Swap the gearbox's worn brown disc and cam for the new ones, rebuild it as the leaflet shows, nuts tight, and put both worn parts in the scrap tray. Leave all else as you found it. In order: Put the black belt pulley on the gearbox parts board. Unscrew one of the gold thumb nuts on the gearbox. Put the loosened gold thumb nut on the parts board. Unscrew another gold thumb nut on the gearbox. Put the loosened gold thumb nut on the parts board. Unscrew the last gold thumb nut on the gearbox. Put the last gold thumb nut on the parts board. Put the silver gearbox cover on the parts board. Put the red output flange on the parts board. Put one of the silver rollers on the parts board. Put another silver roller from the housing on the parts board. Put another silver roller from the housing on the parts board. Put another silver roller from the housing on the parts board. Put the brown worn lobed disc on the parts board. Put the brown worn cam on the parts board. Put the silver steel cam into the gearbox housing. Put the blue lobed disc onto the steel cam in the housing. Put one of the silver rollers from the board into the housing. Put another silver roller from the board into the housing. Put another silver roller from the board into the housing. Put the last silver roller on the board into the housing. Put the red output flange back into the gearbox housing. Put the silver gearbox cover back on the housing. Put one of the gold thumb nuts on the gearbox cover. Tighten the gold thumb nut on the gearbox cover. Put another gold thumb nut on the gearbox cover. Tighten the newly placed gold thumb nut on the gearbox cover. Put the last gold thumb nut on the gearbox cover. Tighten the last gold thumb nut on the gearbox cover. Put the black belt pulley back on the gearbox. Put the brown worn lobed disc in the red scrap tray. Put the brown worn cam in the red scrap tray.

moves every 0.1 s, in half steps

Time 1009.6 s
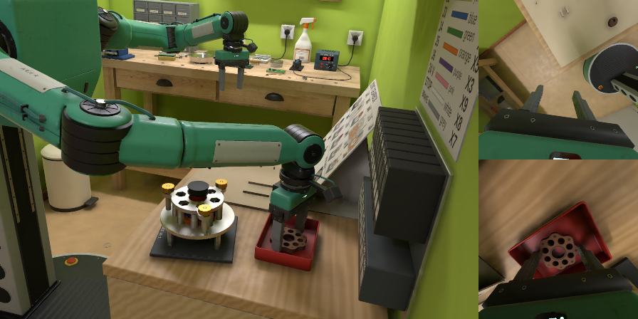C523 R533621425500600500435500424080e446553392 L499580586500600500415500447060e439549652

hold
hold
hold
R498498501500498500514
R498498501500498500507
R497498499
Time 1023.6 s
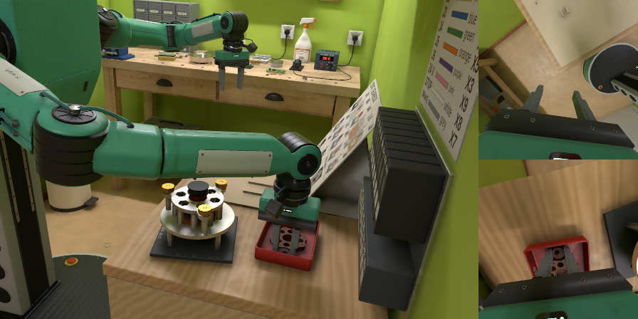C523 R528621412500600500405500530024e440553383 L499580586500600500415500447060e439548652

R497506499
R497506499
R497498499
hold
hold
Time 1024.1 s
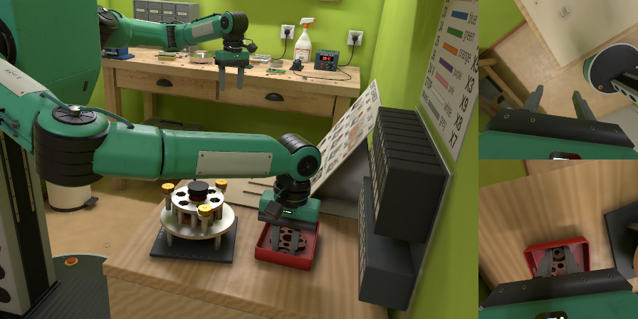C523 R528621412500600500405500530024e440553383 L499580586500600500415500447060e439548652

hold
hold
hold
R497498499500500500514
R497498499500500500509
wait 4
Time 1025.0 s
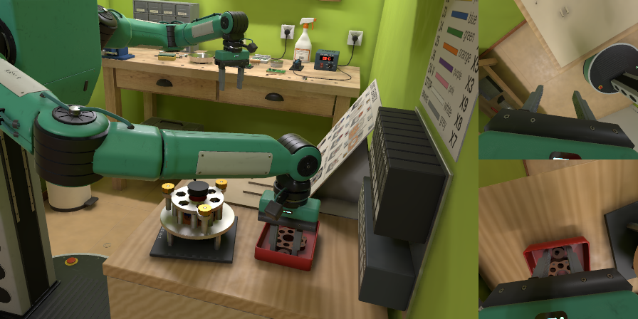C523 R528621412500600500405500530033e440553383 L499580586500600500415500447060e439548652

R497482499
R497462499
R497436499
R495422497500500500504
R493414492
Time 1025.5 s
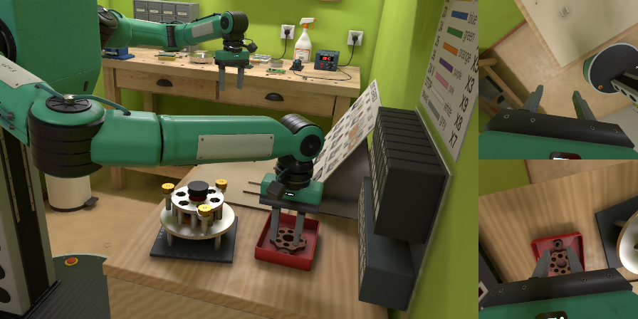C523 R528610412500600500405500530037e440548381 L499580586500600500415500447060e439548652

R488416489500500500507
R482420483500498500500
R472426478500494500510
R459436465500488500500
R450444458501482502511
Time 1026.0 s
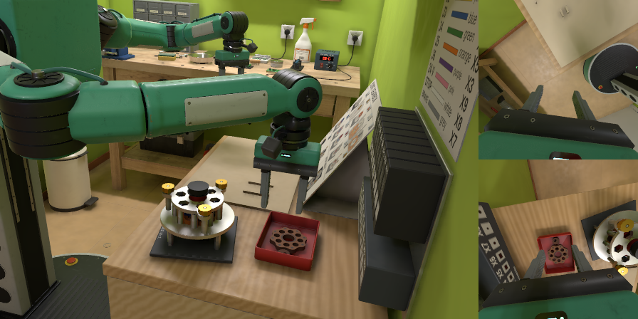C523 R523590407501600499403501526054e434539374 L499580586500600500415500447060e439548652

R445450455501480502500
R443454456500480500510
R439460455500480500500
R434464459501480502505
R428472463501478502500
